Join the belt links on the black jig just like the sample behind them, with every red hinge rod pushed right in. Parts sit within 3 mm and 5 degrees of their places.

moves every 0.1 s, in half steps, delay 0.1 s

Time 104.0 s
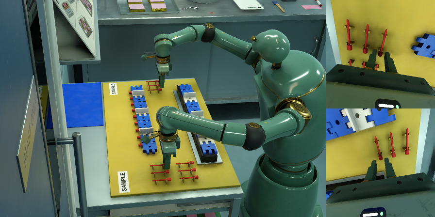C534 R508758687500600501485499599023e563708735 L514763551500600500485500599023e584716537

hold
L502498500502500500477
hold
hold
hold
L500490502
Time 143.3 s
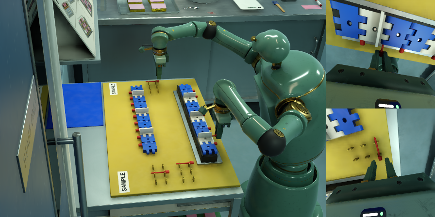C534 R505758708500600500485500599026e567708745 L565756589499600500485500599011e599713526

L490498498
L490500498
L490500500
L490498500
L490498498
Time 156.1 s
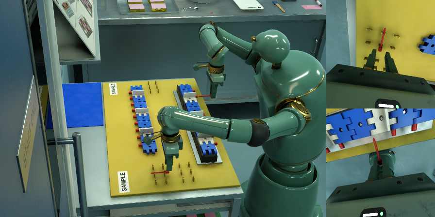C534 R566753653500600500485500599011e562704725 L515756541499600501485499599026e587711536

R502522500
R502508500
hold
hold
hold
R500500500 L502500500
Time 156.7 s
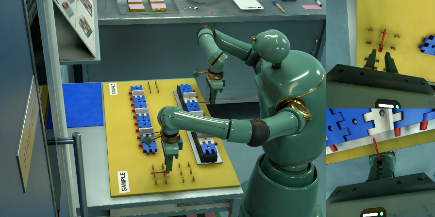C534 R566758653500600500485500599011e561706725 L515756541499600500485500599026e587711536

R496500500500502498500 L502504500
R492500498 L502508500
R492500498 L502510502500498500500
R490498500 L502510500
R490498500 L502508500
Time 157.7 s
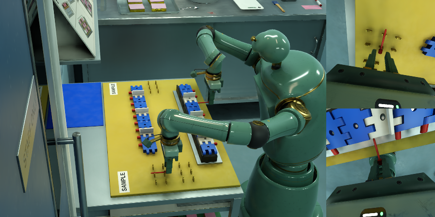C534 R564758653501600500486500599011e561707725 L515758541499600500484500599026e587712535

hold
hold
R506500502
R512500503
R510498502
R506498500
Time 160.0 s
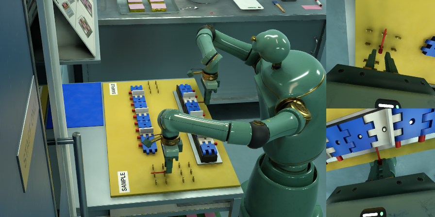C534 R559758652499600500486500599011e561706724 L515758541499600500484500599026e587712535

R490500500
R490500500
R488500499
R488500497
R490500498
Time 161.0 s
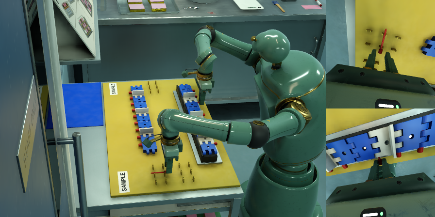C534 R553758651499600500486500599011e561706723 L515758541499600500484500599026e587712535

R490500498
R490500500
R492500500
hold
hold
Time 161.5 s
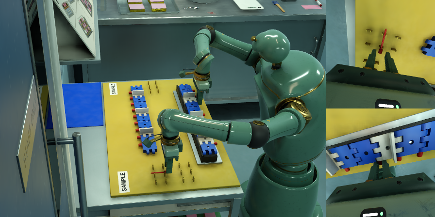C534 R551758651499600500486500599011e561706723 L515758541499600500484500599026e587712535

hold
L502506502
L502514502
L502518500
R500500500500500500514 L502516500500500500475
R500500500500500500512 L502510500
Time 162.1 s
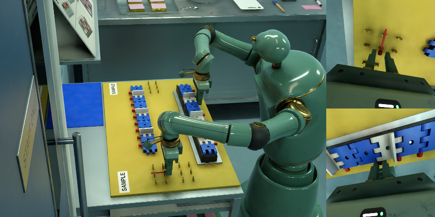C534 R551758651499600500486500599022e561706723 L516762541499600500484500599012e587714535

hold
R502500500
R502496500 L500498502
R504484500 L500486502
R504466500 L502468504
R504444502 L507438516
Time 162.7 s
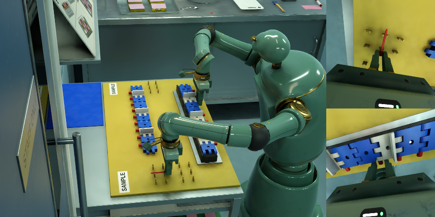C534 R551755651499600500486500599023e562704722 L516759541499600500484500599011e587713535

R504432506 L517420531
R499446522 L532426559
R494470546 L545446584
R489490578 L554472600
R484496603 L559488611
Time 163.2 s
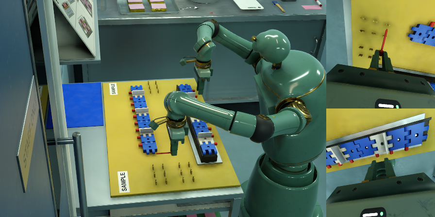C534 R550744660499600500486500599023e566698730 L524744558499600499485500599011e591705535

R483498619 L563496615
R483498625 L563498617
R481500627 L563500615
R481500627 L563500615
R481500629 L563500617
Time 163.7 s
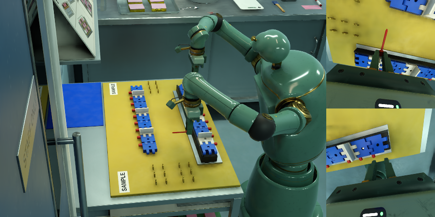C534 R545744688499600499486501599023e578701756 L538744585499600499484501599011e589704537

R481498629 L563500617
R481498627 L563498615
R481500623 L563500615504502498500
R485500609 L561500615
R488500592 L561500615
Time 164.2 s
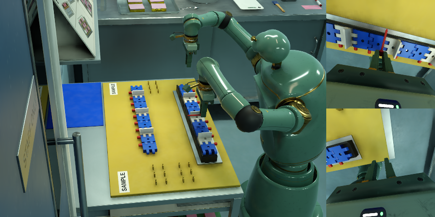C534 R540744721500600499486501599023e592706772 L554744615500600499485501599011e578703551

R492498558 L559500609
R495498530 L556504600
R497498512 L543518576
L526534549
L513550525
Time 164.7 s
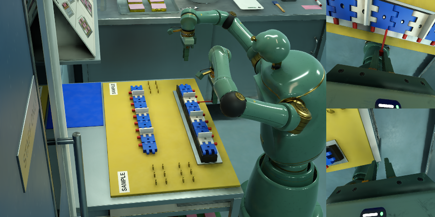C534 R539744732500600499486501599023e595707774 L567747639500600499485501599011e569704568

L506552508
L502538500
L502518500
hold
hold
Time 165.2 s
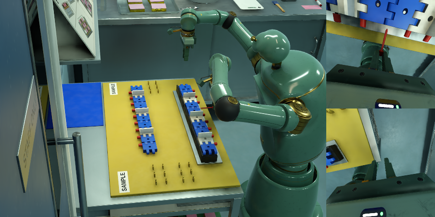C534 R539744732499600500486500599023e595706774 L568756641500600500485500599011e567710569

hold
L500498498
L496498496
L492498494
L490498496
L490498498500498502500
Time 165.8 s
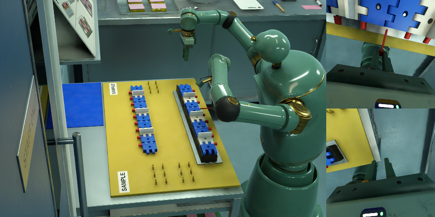C534 R539744732500600500486500599023e595706774 L566756640500600500485500599011e568710568

L490498498
L490498498
L490500498
L490500498
L490498498
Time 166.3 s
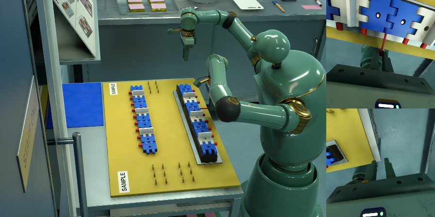C534 R539744732499600500486500599023e595706774 L563756639499600500484500599011e568709568

L490498500
L490500500
L490500498
L490500498
L488498497
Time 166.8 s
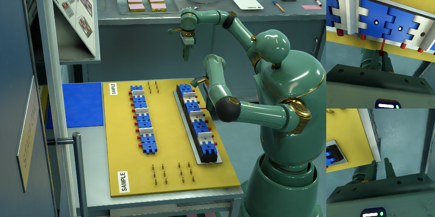C534 R539744732499600500486500599023e595706774 L560756639499600500484500599011e568709567

L488498497
L490500498
L490500498
L490500498
L490500498
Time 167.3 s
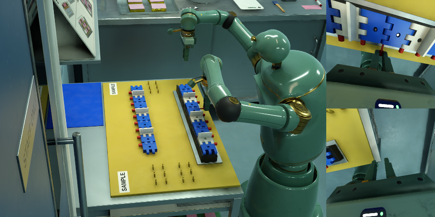C534 R539744732499600500486500599023e595706774 L557756638499600500484500599011e568709567

L490500498
L490500498
L490500498
L488500497
L488500499
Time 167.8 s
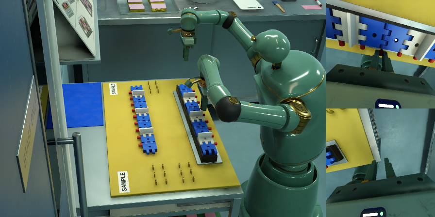C534 R539744732499600500486500599023e595706774 L554756638499600500485500599011e568709567

L490500500
L492500498
hold
hold
hold
L500500500500500500515
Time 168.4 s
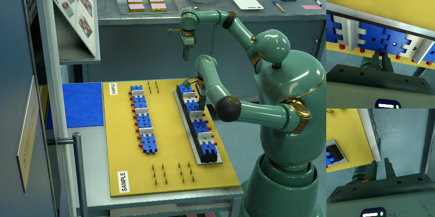C534 R539744732499600500486500599023e595706774 L553756637500600500485500599011e568709567

L500500500500500500512
hold
hold
L500496500
L502484500
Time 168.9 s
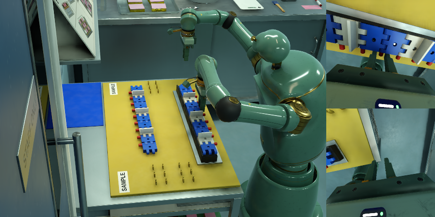C534 R539744732499600500486500599023e595706774 L553756637500600500485500599023e568709567

L504466498
L503450486
L497442466
L495458434
L492480406
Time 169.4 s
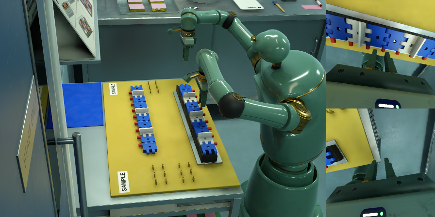C534 R539744732499600500486500599023e595706774 L553745633499600500485500599023e573702562

L489494383
L489498375498500500500
L489498371
L489498371
L489500371
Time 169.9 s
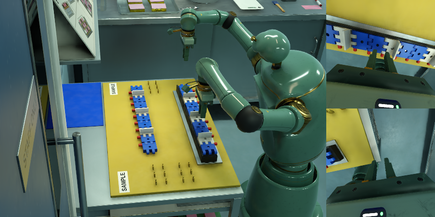C534 R539744732500600500486500599023e595706774 L550744602499600501485499599023e588704539

L489500369
L489500373
L489500379496500500500
L492500400
L495498426
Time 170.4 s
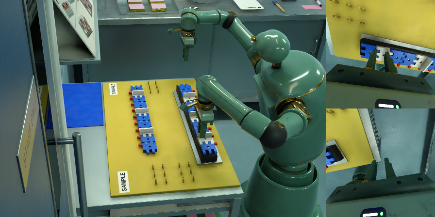C534 R539744732499600500486500599023e595706774 L547744570500600501485499599023e603708526

L498498458
L499500484
L498500496
hold
hold
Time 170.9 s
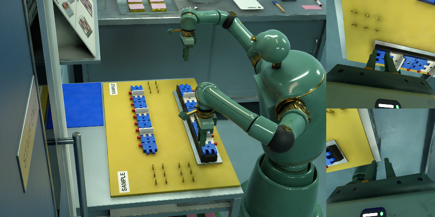C534 R539744732500600500486500599023e595706774 L546744562500600500485500599023e605708525

hold
L507498514
L515498533
L525498561
L534498588
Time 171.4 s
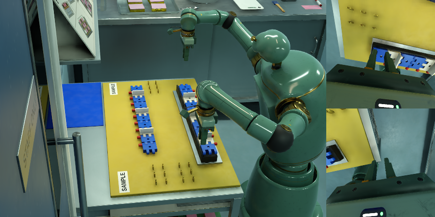C534 R539744732500600500486500599023e595706774 L550744571499600499485501599023e603708525

L541500608502500498500
L545500616502500498516e457486534
L547504618
L545510614
L538530594
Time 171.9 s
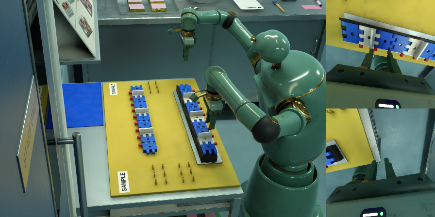C534 R539744732499600500486500599023e595707774 L561746601500600499485501599039e591705535

L529548569504500500500
L518552539
L509544518
L504526506
L500510502
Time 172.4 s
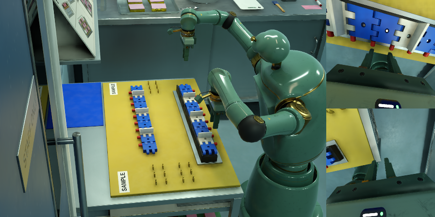C534 R539744732500600500486500599023e595707774 L564756608500600500484500599039e584710539

L500502500
hold
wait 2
L498498498
L496498498
L492500498
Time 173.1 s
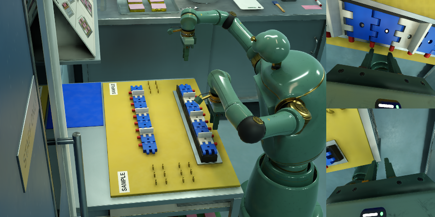C534 R539744732500600500486500599023e595707774 L563756608500600500485500599039e584710539

L490500500
L492500500
L494498498
L496498498
hold
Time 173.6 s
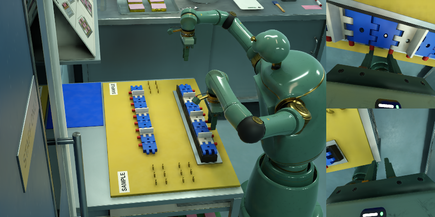C534 R539744732499600500486500599023e595707774 L561756607500600500485500599038e584710539

hold
hold
L502500500
L506500502
L510498504
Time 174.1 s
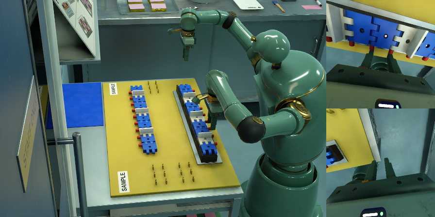C534 R539744732500600500486500599023e595707774 L562757608500600500484500599039e584711539

L512498510
L505498526
L496500544
L494500552
L494500550
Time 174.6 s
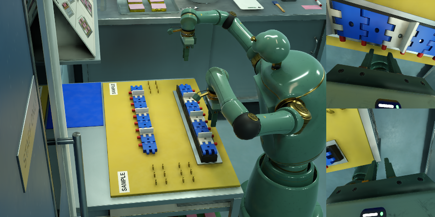C534 R539744732500600500486500599023e595707774 L561756616500600500485500599039e579710546

L495498532
L495498516
L494498504
L492500500
L492500498
